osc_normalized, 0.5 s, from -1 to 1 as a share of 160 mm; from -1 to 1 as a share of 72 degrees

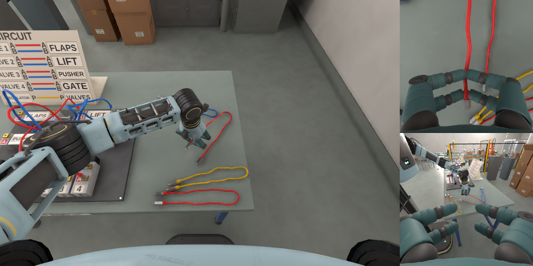R 370 -461 1183, 22 94 -26, 97 -23 0, 25, tips 19 -21 109, 19 21 109, -19 21 109, -19 -21 109. L 484 17 872, 9 -6 -99, -57 -82 0, 0, tips 19 6 110, 19 -7 109, -19 -11 107, -19 10 107. Base. Head 0 57. Camera 123 -3 1478, 54 0 -84, 0 -100 0

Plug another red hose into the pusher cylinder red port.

[0.000, 0.000, 0.000, 0.000, 0.000, 0.000, 0.54, 0.000, 0.000, 0.000, 0.000, 0.000, 0.000, 0.000, 0.000, 0.000, 0.000, 0.000, 0.000, 0.078, -0.087, 0.870, -0.069, -0.114, 0.001, 1.00, 0.000, 0.000, 0.000, 0.000, 0.000, 0.000, 0.000, 0.000, 0.000, 0.000, 0.000, 0.000, 0.000, 0.000, 0.000, 0.000, 0.000]
